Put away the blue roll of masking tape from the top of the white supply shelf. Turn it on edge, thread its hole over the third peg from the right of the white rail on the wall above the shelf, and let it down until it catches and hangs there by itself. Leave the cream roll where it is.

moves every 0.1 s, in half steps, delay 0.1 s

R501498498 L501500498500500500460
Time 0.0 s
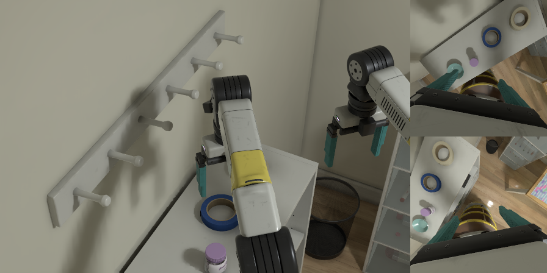C543 R587789533500600500596500529110e622747456 L513789511500600500596500528110e526747427

L501508503502498501460
L501522511504494501460
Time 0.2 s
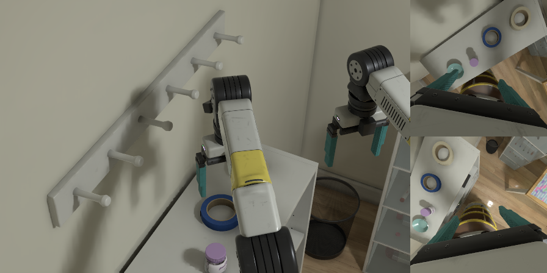C543 R587789533500600500596500529110e622747456 L513789511500600500596500529110e526747427

R501500496 L499538521505490504460
L500556532508486507463
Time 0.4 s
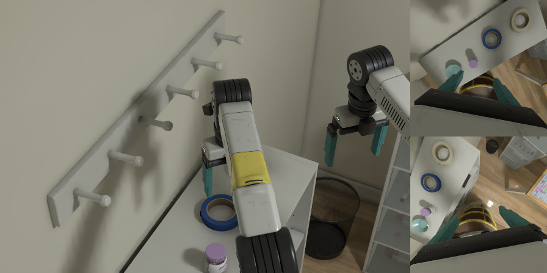C543 R587789533500600500596500529110e622747456 L512794514498600502595501533065e526747427

L499570540510482508500
L497578547513478506500
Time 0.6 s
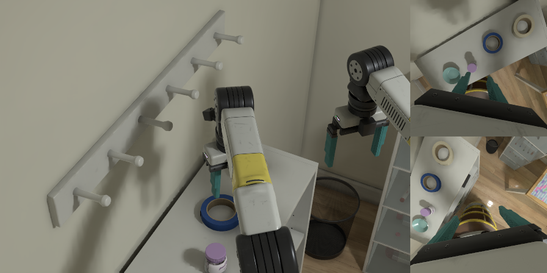C543 R587789533500600500596500529110e622747456 L512799517496600504593502537046e526747427

L496582551515478507500
L494582549514478509500
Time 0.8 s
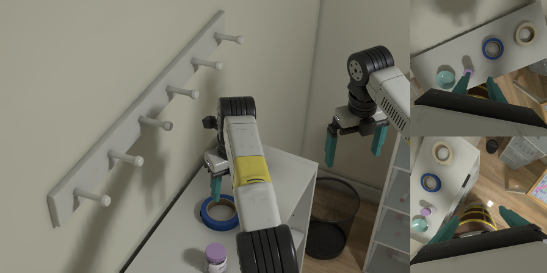C543 R587789533500600500596500529110e622747456 L512808523493599508589503545046e526747429

L493582546514478509500
L492582544514478509500
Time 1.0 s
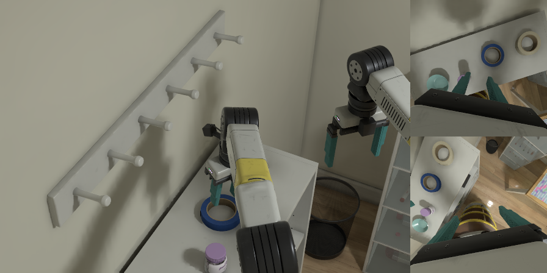C543 R587789533500600500596500529110e622747456 L511818528489599512585503553046e527747431

L491584541516478509500
L489588539516478508500
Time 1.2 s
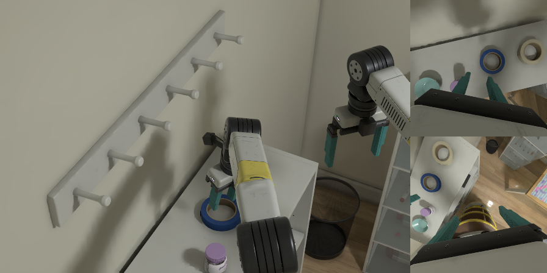C543 R587789533500600500596500529110e622747456 L510830534483597517579503561046e527749436

L487582534515478507500
L484572528511480506500
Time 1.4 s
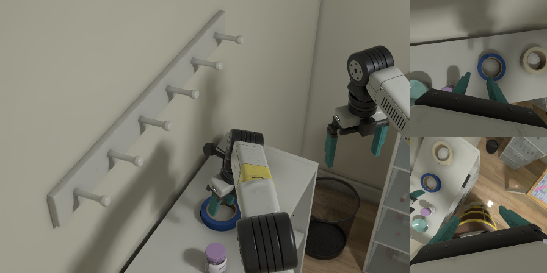C543 R587789533500600500596500529110e622747456 L509837537480596519575502566046e527749438

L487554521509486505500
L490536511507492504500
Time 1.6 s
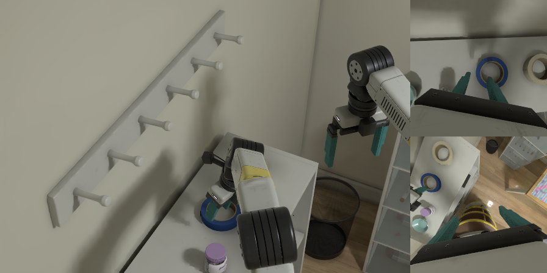C543 R587789533500600500596500529110e622747456 L507846541476595521569501572046e528751443

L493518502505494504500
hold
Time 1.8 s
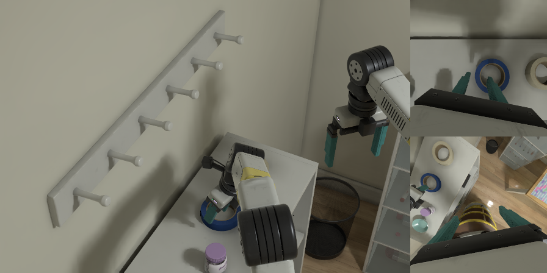C543 R587789533500600500596500529110e623747456 L506848542475594522567501574046e528751444

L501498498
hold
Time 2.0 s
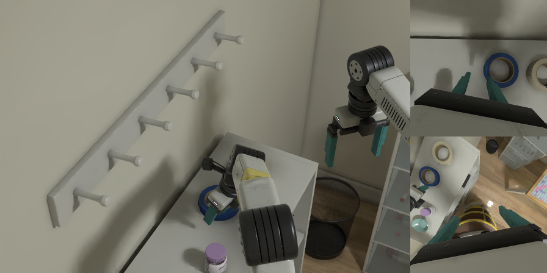C543 R587789533500600500596500529110e623747456 L506848542474594523567500574046e528751444

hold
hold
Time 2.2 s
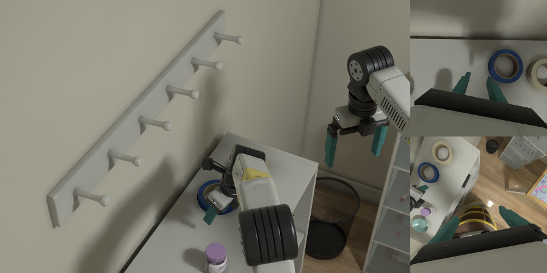C543 R587789533500600500596500529110e622747456 L506848542474594523567500574046e528751444

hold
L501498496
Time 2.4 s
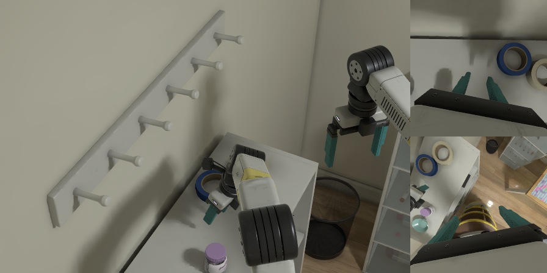C543 R587789533500600500596500529110e622747456 L506848542474594523567500574046e528751444

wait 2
L500498500
L497498516
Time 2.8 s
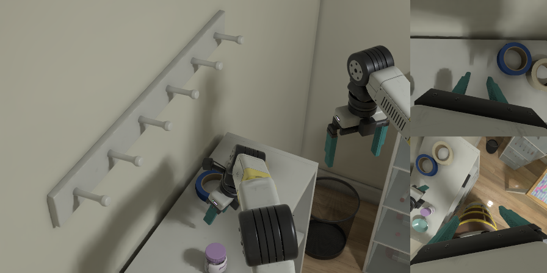C543 R587789533500600500596500529110e622747456 L506848541474594523567500574046e528751444

L492500535
L490504562
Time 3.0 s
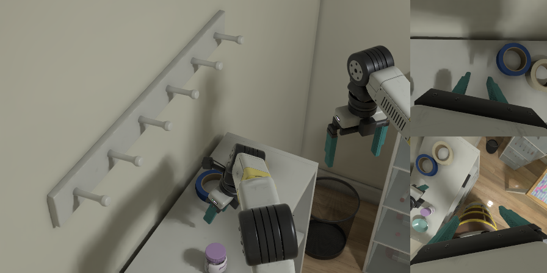C543 R587789533500600500596500529110e622747456 L506848543474594523567500574046e528751445

L485506583
L486508586
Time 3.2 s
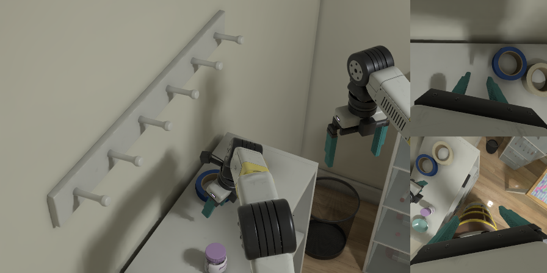C543 R587789533500600500596500529110e622747456 L505848550474594523567500574046e528754452

L489512577
L487526551
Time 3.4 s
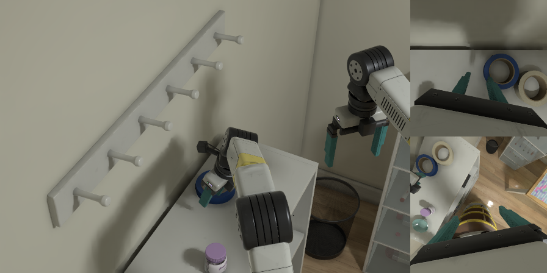C543 R587789533500600500596500529110e623747456 L503850562475594522567501574046e528761464

L485538525
L486538510
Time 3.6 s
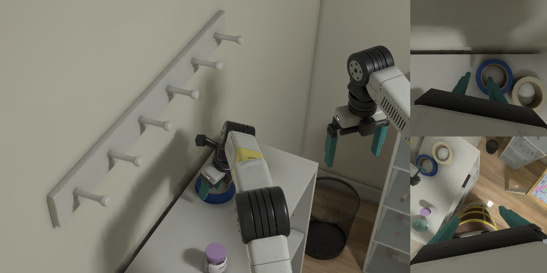C543 R587789533500600500596500529110e623747456 L502854567474594522567501574046e527764468

L490532505
L496516501
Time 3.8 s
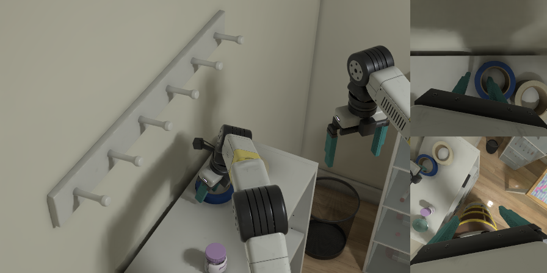C543 R587789533500600500596500529110e623747456 L500857568474594522567501574046e527764469

L499504497
hold
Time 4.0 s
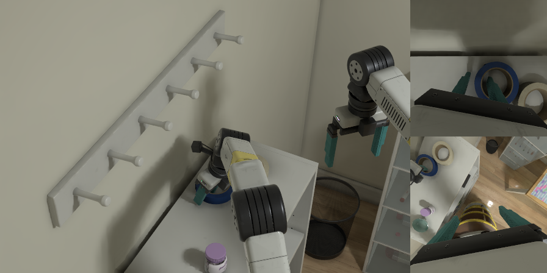C543 R587789533500600500596500529110e623747456 L500859568474594523567501574046e527765470

hold
L501498498500500500460
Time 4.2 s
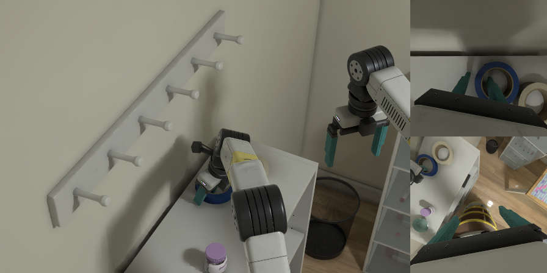C543 R587789533500600500596500529110e623747456 L500859568474594523567501574046e527765470

L501498498500500500460
L501498498500500500460
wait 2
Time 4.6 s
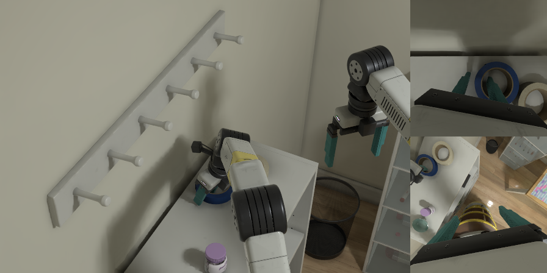C543 R587789533500600500596500529110e623747456 L500859568474594523567501574040e527765470

L501498498500500500471
hold
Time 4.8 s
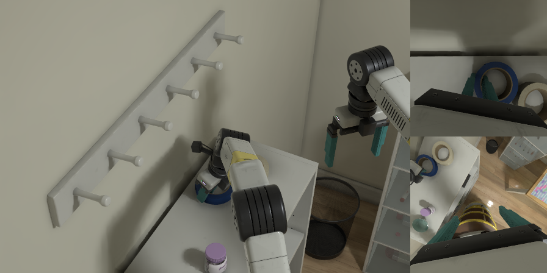C543 R587789533500600500596500529110e623747456 L500859568474594523567501574019e527765470

hold
hold
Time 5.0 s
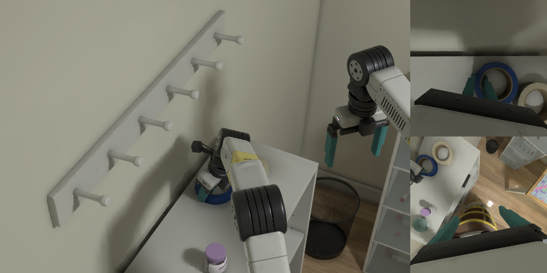C543 R587789533500600500596500529110e623747456 L500859568474594522567501574019e527765470

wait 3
L502484488503500503500
L504464476504500508500
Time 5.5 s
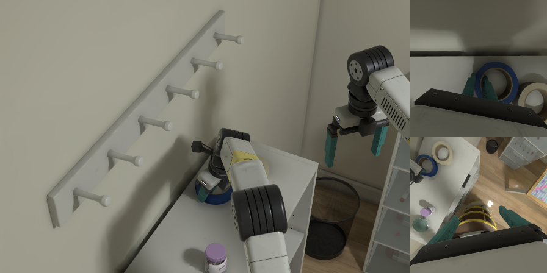C543 R587789533500600500596500529110e623747456 L500859568474594523567501574019e527764469

L506436462506500513500
L507418454511500518500
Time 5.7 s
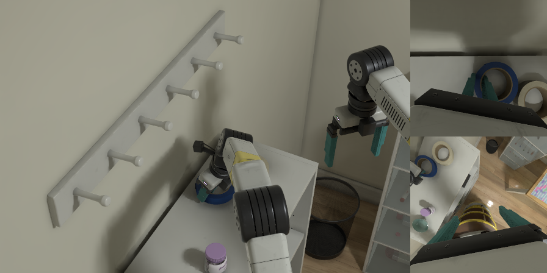C543 R587789533500600500596500529110e623747456 L500856566472593524567501574019e528762467

L509408448513500523500
L507406448513500530500
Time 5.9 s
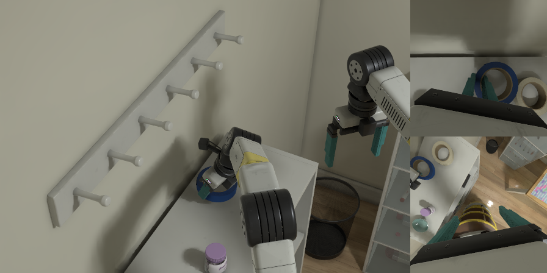C543 R587789533500600500596500529110e623747456 L501844560464588529567503574019e532754454

L507408454515500532500
L509414461516500533500
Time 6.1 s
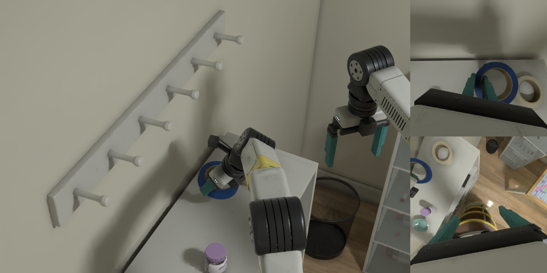C543 R587789533500600500596500529110e623747456 L502837555456584533567506574019e534752449

L508418465518498535500
L509422465518498535500
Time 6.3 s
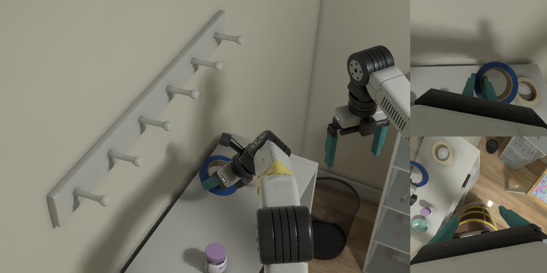C543 R587789533500600500596500529110e622747456 L503827551447576538566510574019e536749441

L509422467516500533500
L508422469516500533500
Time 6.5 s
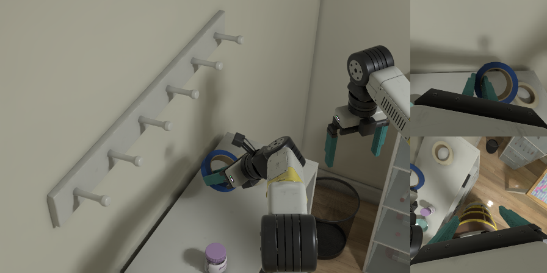C543 R587789533500600500596500529110e622747456 L504819548437565542564513575019e537747435

L508420471518498534500
L507418473518498535500
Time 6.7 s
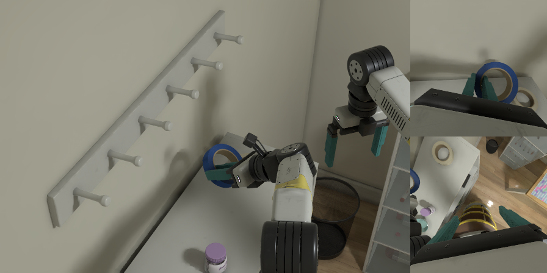C543 R587789533500600500596500529110e622747456 L505808543428551547562517576019e536746428

L506418477516500535500
L505420478516500533500
